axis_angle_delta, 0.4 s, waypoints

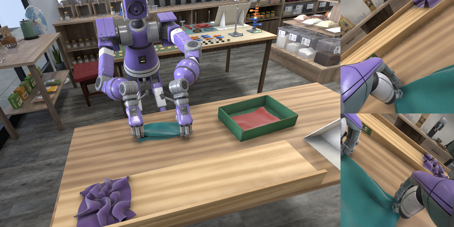R 664 -100 28, -2 0 -100, 100 0 -2, 0, tips 16 42 122, 21 57 124, 4 58 124, -13 54 122. L 709 94 18, -5 0 -100, -100 0 5, 0, tips 16 -42 123, 21 -56 125, 4 -57 124, -13 -52 122. Base. Camera 1446 -86 658, -81 14 -57, 22 97 -7

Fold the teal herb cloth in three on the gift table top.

right position: -1.1 0.2 1.9; rotation: -0.02 -1.00 -0.01 2.7; thumb: 0.0 0.5 -0.2; index: 0.0 -0.4 -0.1; middle: 0.0 -0.1 0.0; ring: 0.0 0.0 0.0
left position: -1.5 0.2 2.7; rotation: -0.04 -1.00 0.00 4.2; thumb: 0.1 -0.7 -0.2; index: 0.0 0.6 -0.2; middle: 0.0 0.1 0.0; ring: 0.0 0.0 0.0
base: 0.0 0.0 0.0
